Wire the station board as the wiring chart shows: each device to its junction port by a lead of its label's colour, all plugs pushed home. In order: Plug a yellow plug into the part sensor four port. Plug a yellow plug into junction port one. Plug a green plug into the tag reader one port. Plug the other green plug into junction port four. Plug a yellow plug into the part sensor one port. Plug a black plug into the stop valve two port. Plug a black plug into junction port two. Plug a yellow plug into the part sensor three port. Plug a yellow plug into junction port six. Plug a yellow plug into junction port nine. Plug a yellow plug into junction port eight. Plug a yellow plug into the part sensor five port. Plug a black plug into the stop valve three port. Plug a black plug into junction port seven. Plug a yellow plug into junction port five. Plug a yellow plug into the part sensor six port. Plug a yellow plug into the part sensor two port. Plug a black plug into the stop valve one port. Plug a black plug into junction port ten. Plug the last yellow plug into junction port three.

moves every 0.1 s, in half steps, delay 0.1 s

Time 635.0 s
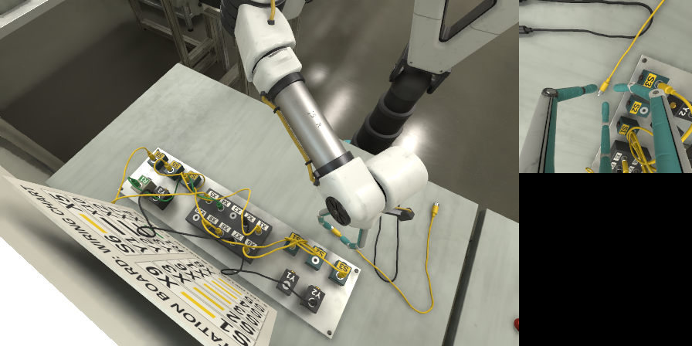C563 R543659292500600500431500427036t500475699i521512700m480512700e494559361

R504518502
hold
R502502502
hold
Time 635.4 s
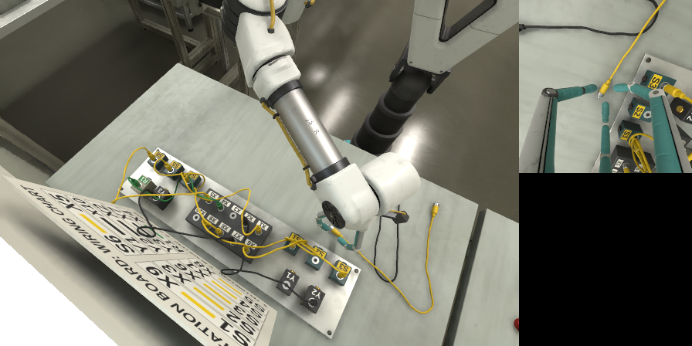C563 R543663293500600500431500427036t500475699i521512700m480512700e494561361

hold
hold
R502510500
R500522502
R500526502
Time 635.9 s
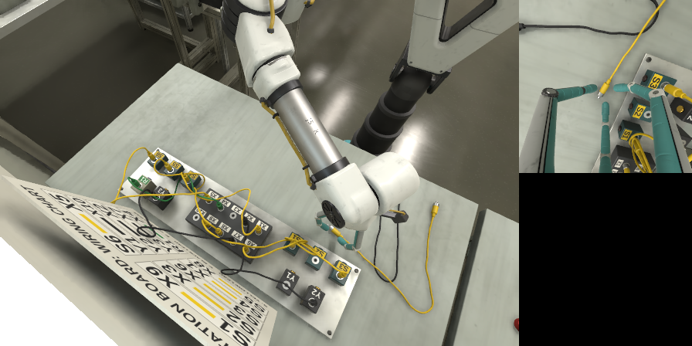C563 R543663293500600500431500427036t500475699i521512700m480512700e494562361

R500522502
R502512500
R502508500
hold
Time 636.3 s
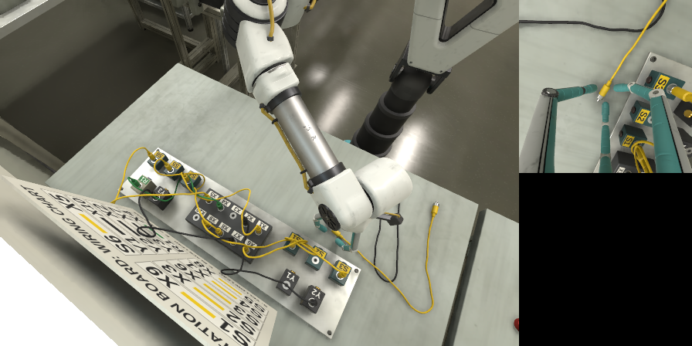C563 R543667293500600500431500427036t500475699i521512700m480512700e494564360

hold
hold
R502498502t500502500i497499500m502498500
Rt500504500i495497500m504497500
Rt500504500m504497500
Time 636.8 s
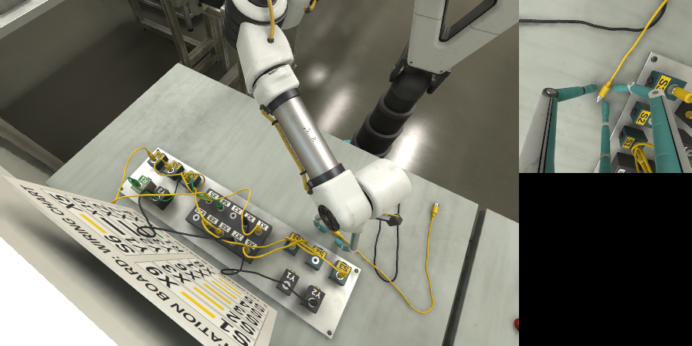C563 R543668293500600500431500427033t500476699i520512700m480511700e494564360

Rt500504500i496497500m505498500
Rt500504500i495497500m505498500
Rt500504500m505498500
Rt500504500i495498500m504497500
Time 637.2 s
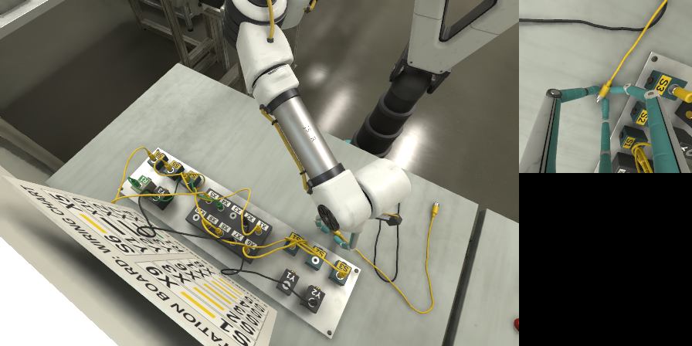C563 R543668293500600500431500427019t500482699i513508700m487508700e494564360

Rt500499500i495497500m504497500
Rt500499500i495497500m500499500
Ri495496500
Ri499499500
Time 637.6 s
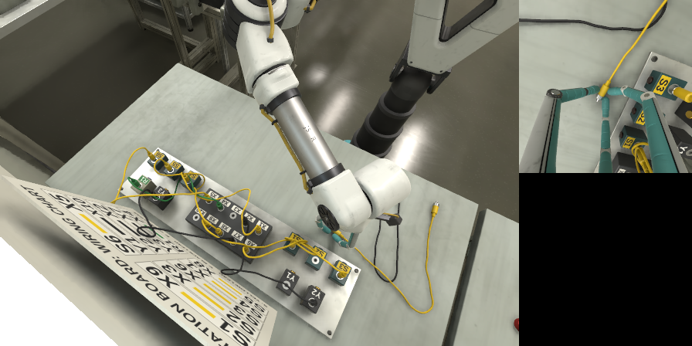C563 R543668293500600500431500427015t500481700i509506700m489507700e494564360

Rt500505499i495496498m507496498
Rt500510497i491494495m512493495
Rt500512496i487491493m515491494
hold
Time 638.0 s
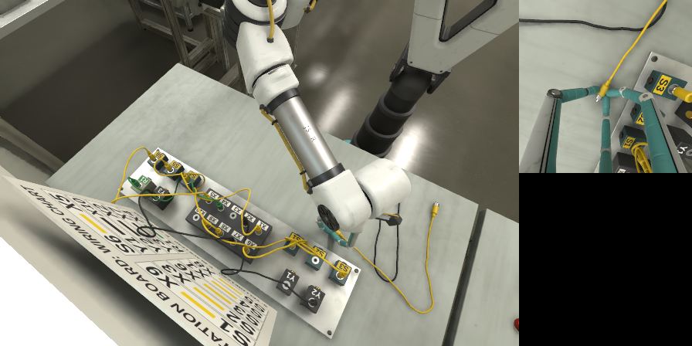C563 R543668293500600500431500427008t500482699i505505699m495505698e494564360

Ri489492495
Rt500511497m510493496
R502492504
R501484508500502500500e495488506
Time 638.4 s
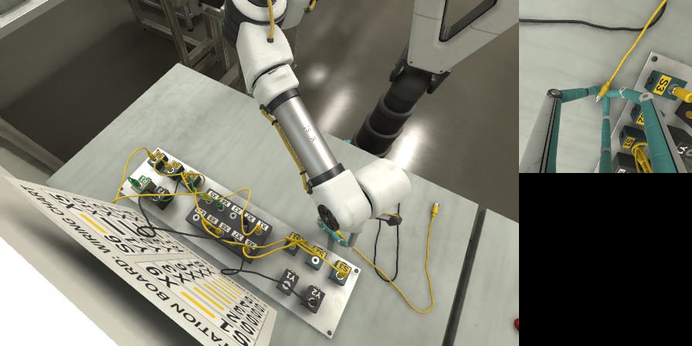C563 R543668293500600500431500427007t500483699i504505698m495504698e494564360

R502474516500508500500
R507470527500520500500
R514470536500532500500
R516474540500540500500
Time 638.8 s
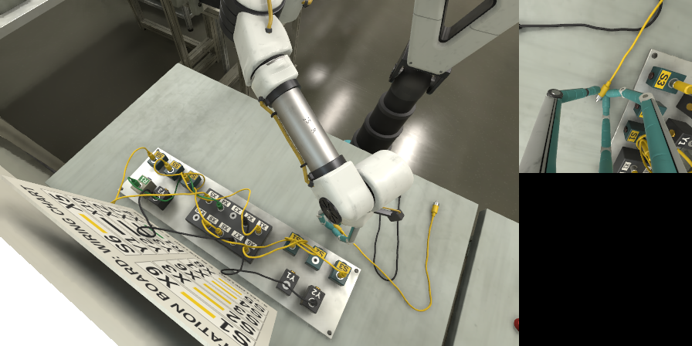C563 R543664296500600500427500432007t500483699i504505698m495504698e493562362

R518478542502542500500
R518482544502540500500
R520486544502540500500
R520488544500540500500
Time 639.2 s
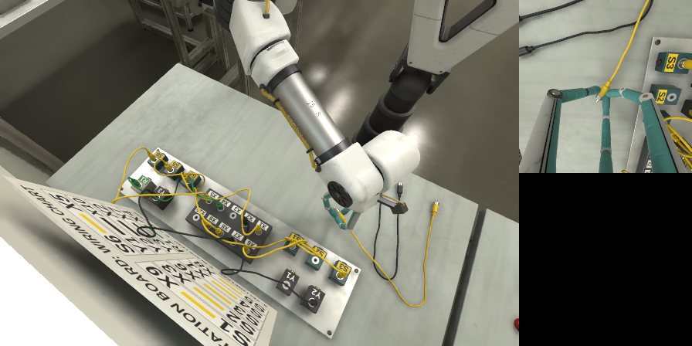C563 R546661304500600500411500454007t500483699i504505698m495504698e490558366

R522492544500540500500
R522494542500540500500
R522496542502542500500e493488513
R524496543502542500500
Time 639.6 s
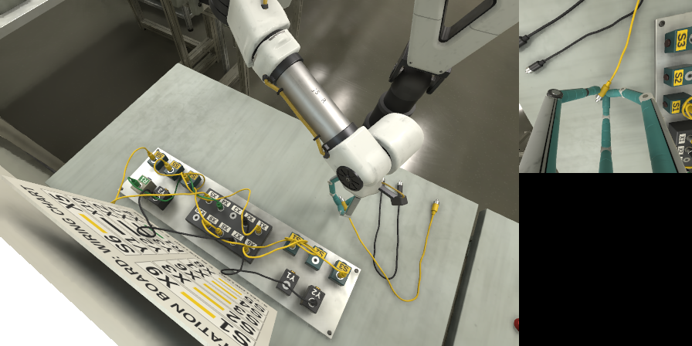C563 R549660310500600500404500473007t500483699i504505698m495504698e489557368

R524498543502540500500
R524498543500540500500
R524502545500540500500
R524504543500540500500
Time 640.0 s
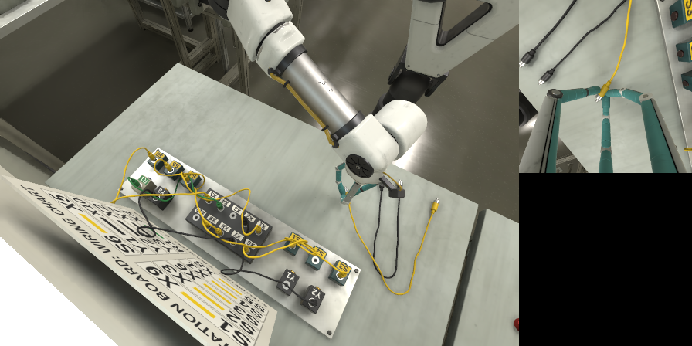C563 R552660317500600500400500497007t500483699i504505698m495504698e488555369

R524504541502540500500
R524506541502540500500
R524506541500542500500
R524510541500540500500
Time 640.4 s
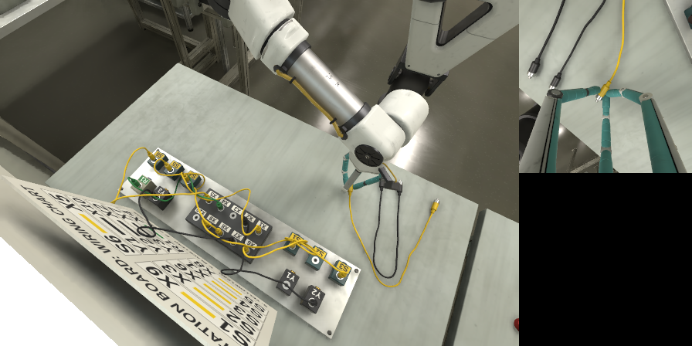C563 R556661324500600501402500521007t500483699i504505698m495504698e488555370

R526512541500540500500
R528516543500538500500
R530518543500530500500
R530520541
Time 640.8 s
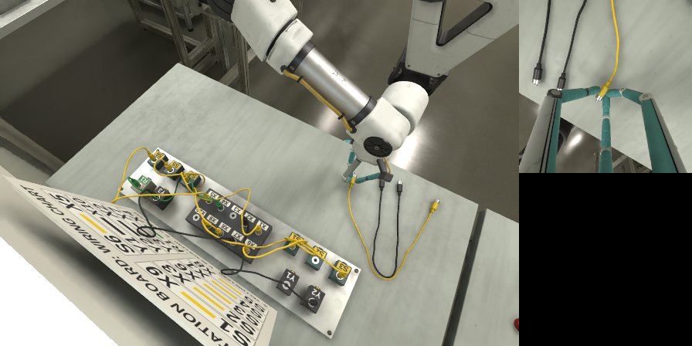C563 R560663331501600500410500543007t500483699i504505698m495504698e488556369

R525518535
R519516526
R514510518
R511506511
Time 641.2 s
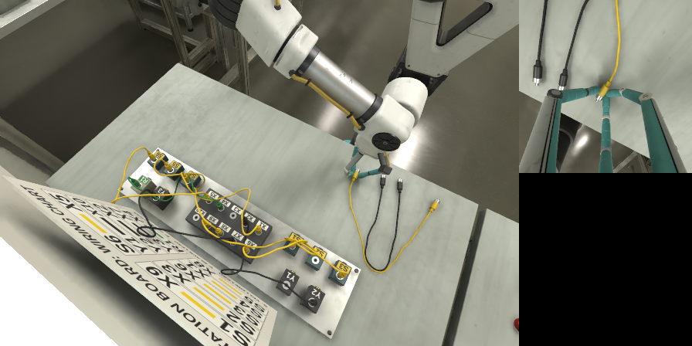C563 R563667337501600500412501547007t500483699i504505698m495504698e489558368

hold
R506500503
hold
hold
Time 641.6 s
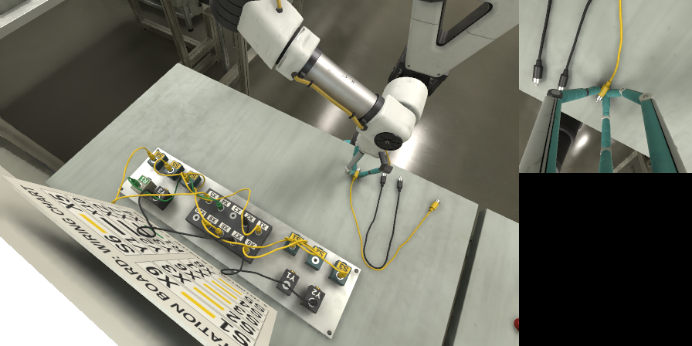C563 R564667338501600500412501547007t500483699i504505698m495504698e489558367

hold
hold
hold
hold
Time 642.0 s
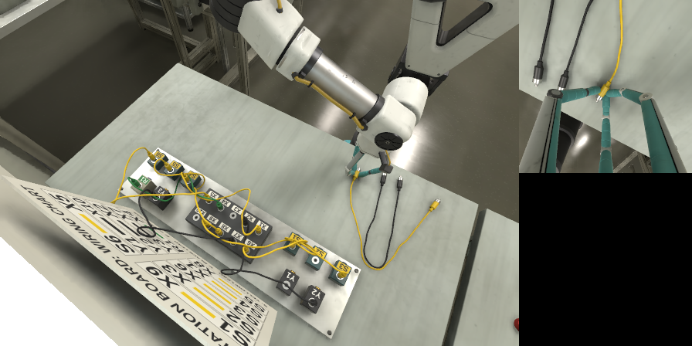C563 R564667338501600500412501547007t500483699i504505698m495504698e489558367

hold
hold
hold
hold
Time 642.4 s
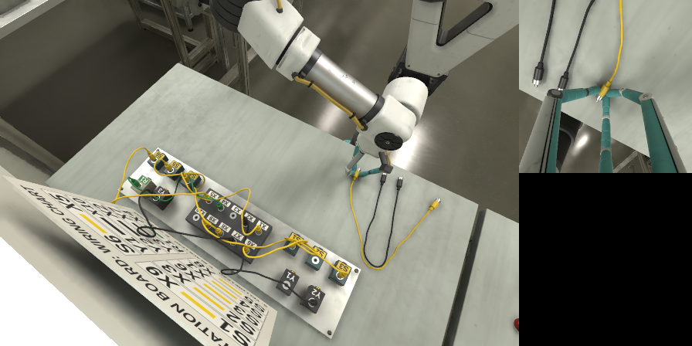C563 R564667338501600500412501547007t500483699i504505698m495504698e489558367

hold
hold
hold
hold
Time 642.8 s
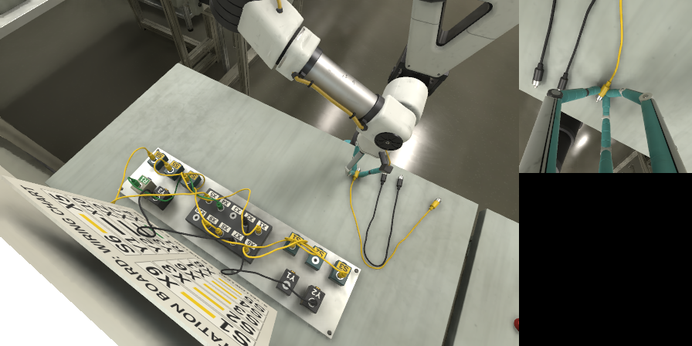C563 R564667338501600500412501547007t500483699i504505698m495504698e489558367

hold
hold
hold
hold
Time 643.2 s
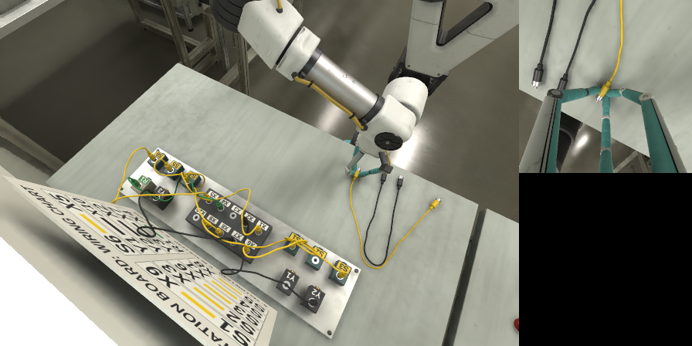C563 R564667338501600500412501547007t500483699i504505698m495504698e489558367

hold
hold
hold
hold
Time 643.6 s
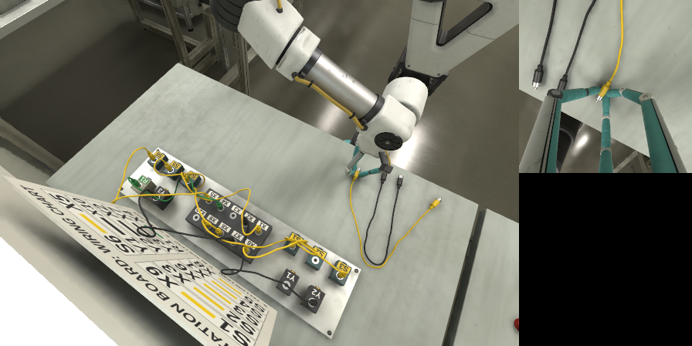C563 R564667338501600500412501547007t500483699i504505698m495504698e489558367

hold
hold
hold
hold
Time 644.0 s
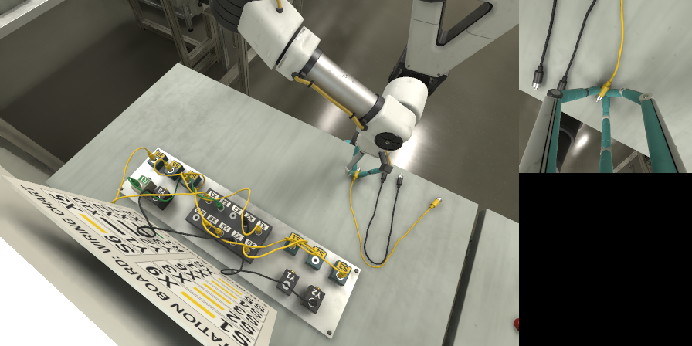C563 R564667338501600500412501547007t500483699i504505698m495504698e489558367

hold
hold
hold
hold
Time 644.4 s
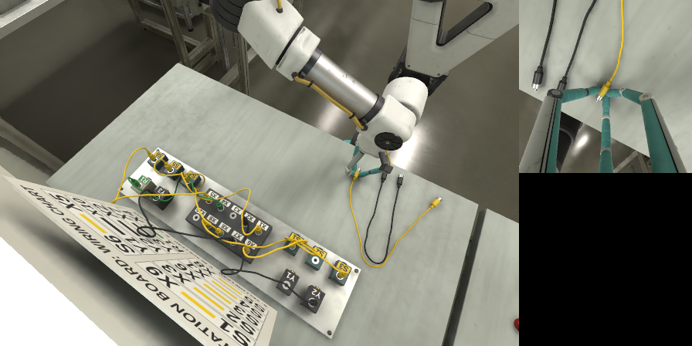C563 R564667338501600500412501547007t500483699i504505698m495504698e489558367

hold
R502500500
R502502500
hold
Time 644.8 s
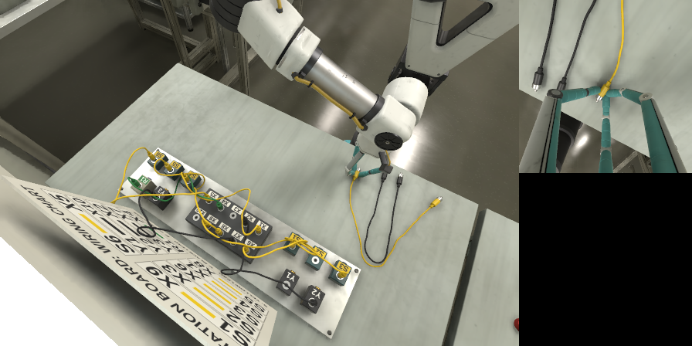C563 R564668338501600500412501547007t500483699i504505698m495504698e489558367

R502502500
hold
hold
hold
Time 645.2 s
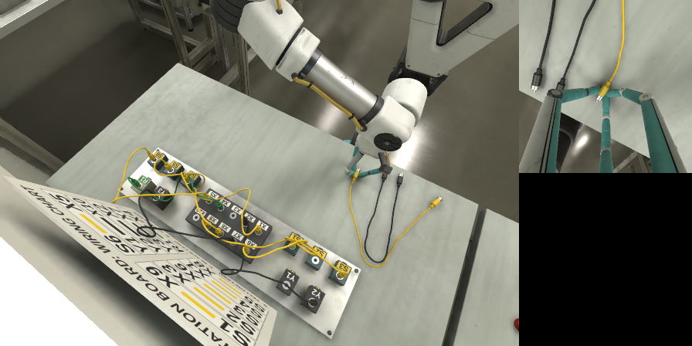C563 R564668337501600500412501547007t500483699i504505698m496504698e489559367

Rt500496500i503502499m494502501
hold
Rt500497499m494502501
Rt500497499i505502500m493502501
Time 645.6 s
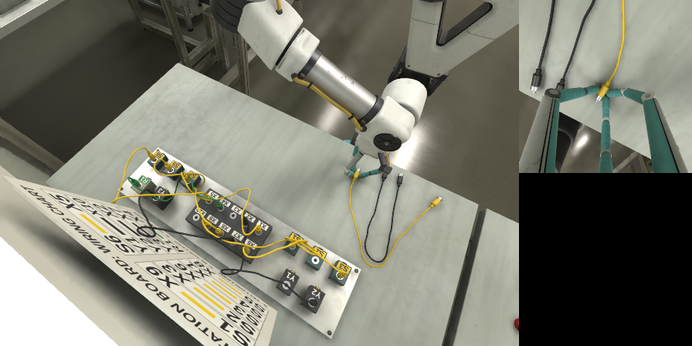C563 R564668337501600500412501547014t500479699i506506697m491506699e489559367

Rt500499500i505503501m496502501
Rm498501501
Ri503501501
Ri501500501
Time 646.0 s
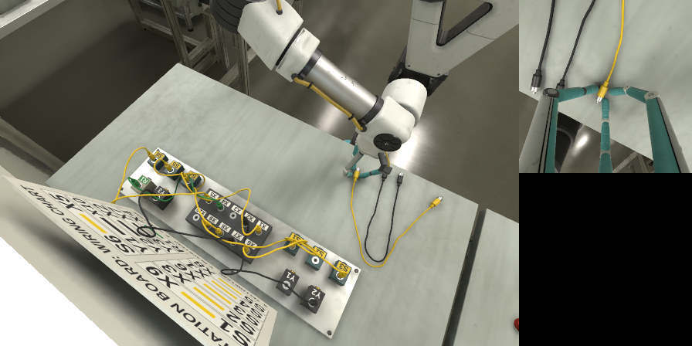C563 R564668337501600500412501547022t500478699i511509698m487508699e489559367

hold
hold
Rm499501501
hold
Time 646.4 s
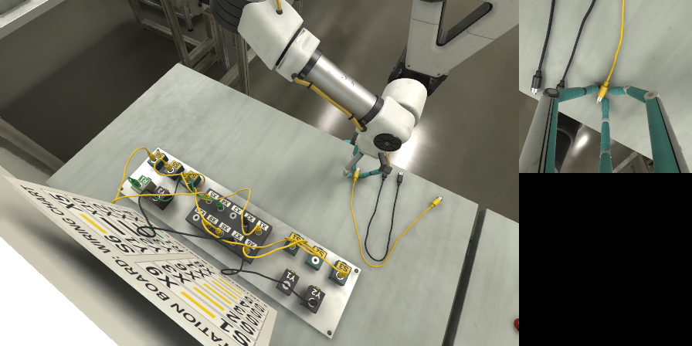C563 R564668337501600500412501547022t500478699i512509699m487508700e489559367

Rm498501500
hold
hold
hold
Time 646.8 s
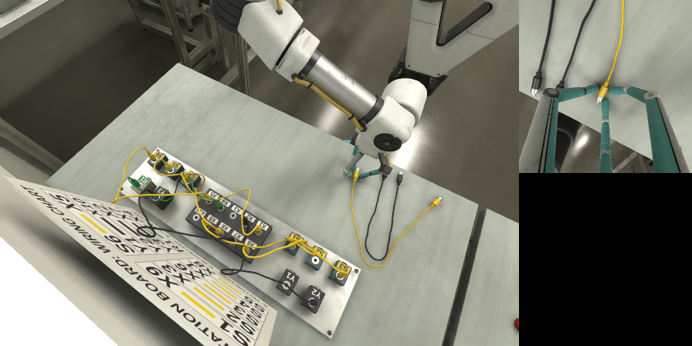C563 R564668337501600500412500547023t500478699i512509699m486508699e489559367

Rm500499500
Rm501499500
Rm502499500
Rm502498500
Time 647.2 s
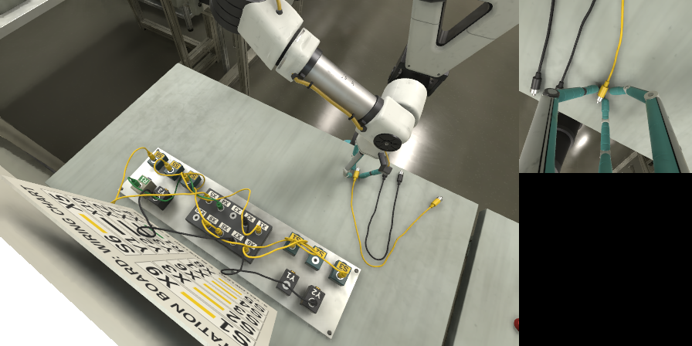C563 R564668337501600500412500547023t500478699i512509699m486508699e489559367

Rm502499500
hold
Rm499501501
Rm498502501
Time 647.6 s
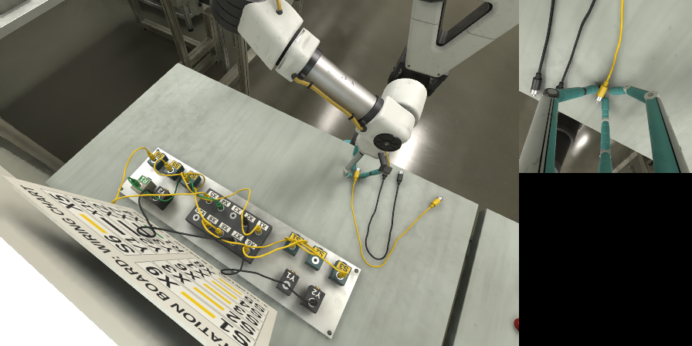C563 R564668337501600500412501547021t500478699i512509699m488507699e489559367

Rm496503501
hold
Rm496503500
Rm497501500
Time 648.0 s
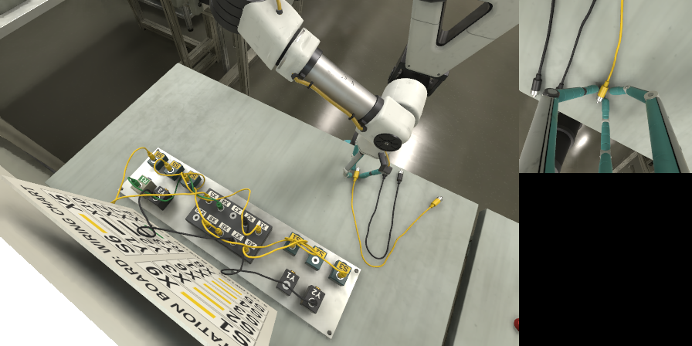C563 R564668337501600500412501547023t500478699i512509699m486508700e489559367

Rm499500500
Rm501498500
Rm503497500
Rm504496500
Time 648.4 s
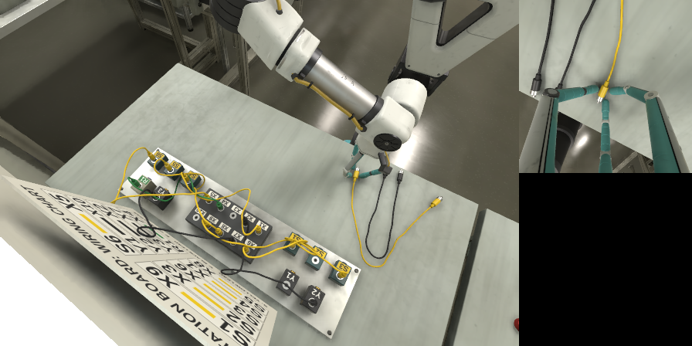C563 R564668337501600500412500547023t500478699i512509699m485508700e489559367

Rm504497500
hold
Rm500501500
Rm498503500
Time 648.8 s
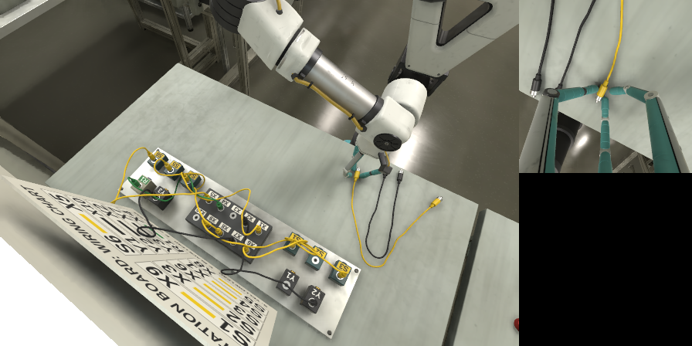C563 R564668338501600500412500547020t500478699i512509699m489506700e489559367

Rm498503499
Rm498503499
Rm498501500
Rt500500501i501499501m499500501
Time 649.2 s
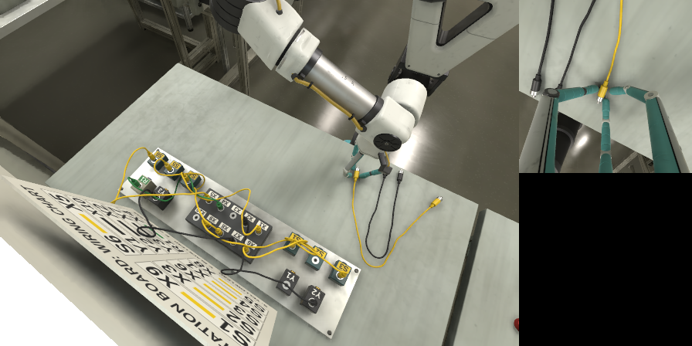C563 R564668337501600500412501547023t500478699i512509699m487509699e489559367

Rm500499501
Ri501499500
Ri502498500
Ri502498500
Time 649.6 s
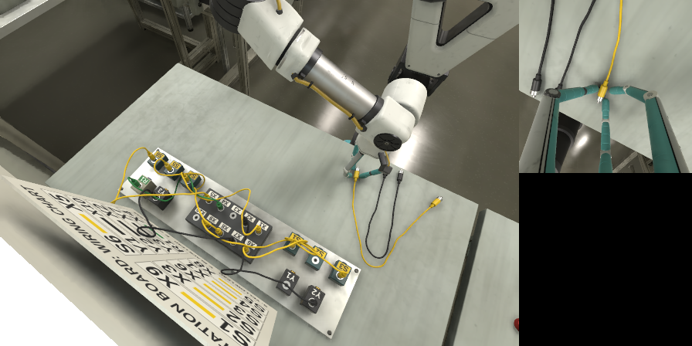C563 R564668337501600500412500547023t500478700i513508699m486508700e489559367

Ri501500500m500499500
Ri499501500m500498500
Rm501498500
R502490500m501498500
R502480498
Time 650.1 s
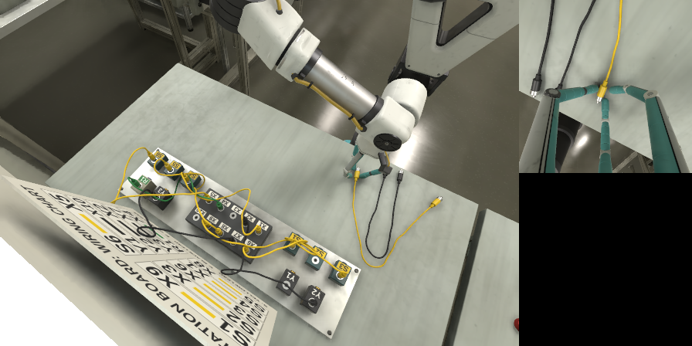C563 R564668337501600500412500547022t500478700i513507699m487507700e489559367

R502472496502492496500m500500499
R500472496505480490500m499501500
R499474494508470483500
R497478494508464479500
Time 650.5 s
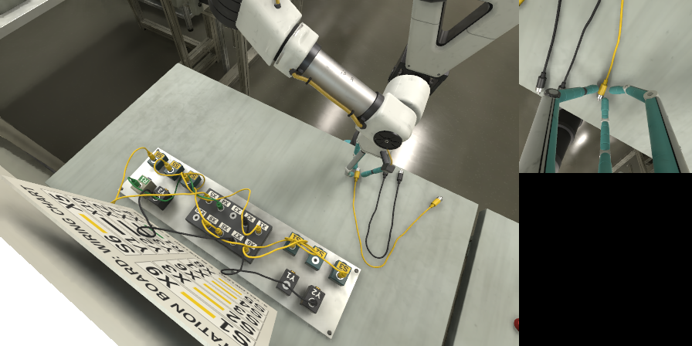C563 R564665337503600502410502544022t500478700i513508699m487506699e488558369

R499482492508462477500m500501500
R501484492508460477500
R501486490509460475500
R501486490509460475500
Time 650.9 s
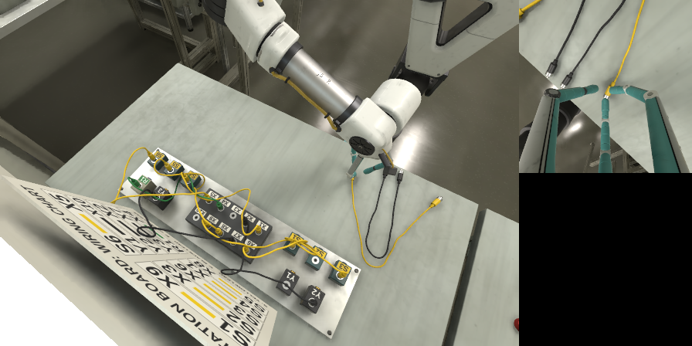C563 R564661336514599509404512523022t500478700i513508699m487508699e484561375

R499486490508460477500
R501486490508460477500e496522504
R501486488510460477500e500522496
R501488486510460477500
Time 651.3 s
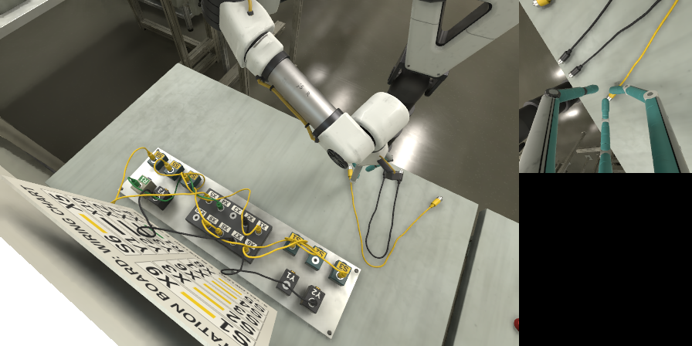C563 R565659335525595518403525501022t500478700i513508699m487508699e482565377

R501486486510460477500
R501490486508460477500
R503492486508460477500
R502492482508460477500
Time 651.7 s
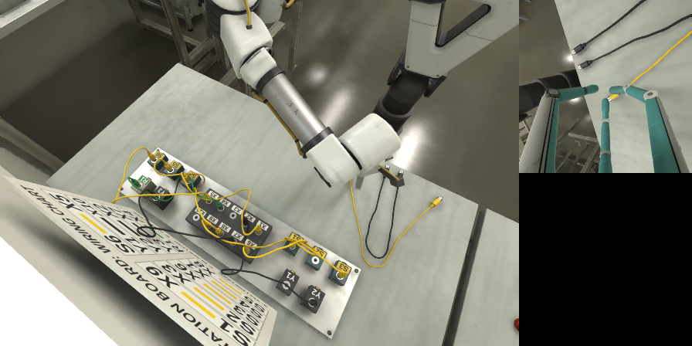C563 R565657334532590531410539481022t500478700i513508699m487508699e484569374

R504494484510460477500
R504492482510462477500
R504496482508462477500
R504500482508462477500e534524459
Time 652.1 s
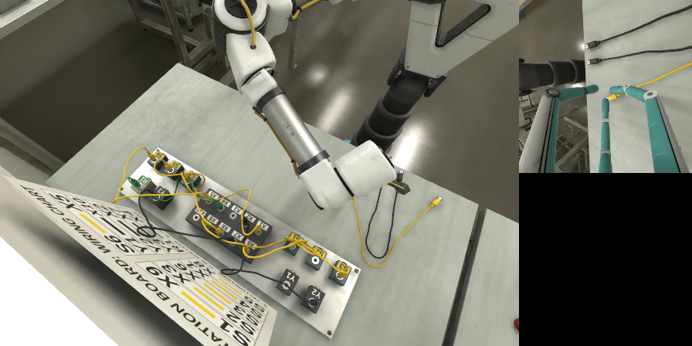C563 R565655331535583544423552464022t500478700i513508699m487508699e487575369

R504504482508460477500
R506506482508460479500
R508512485508460479500
R507514487508460479500
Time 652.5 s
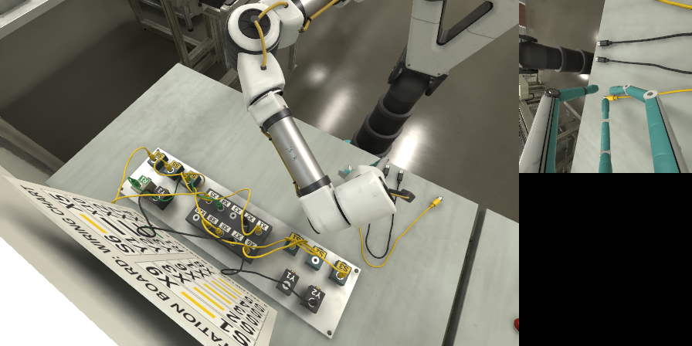C563 R565655329535575556441564451022t500478700i513508699m487508699e494579361

R505516488510460477500
R505516490510460477500
R503516494508464479500
R504512496506470482500
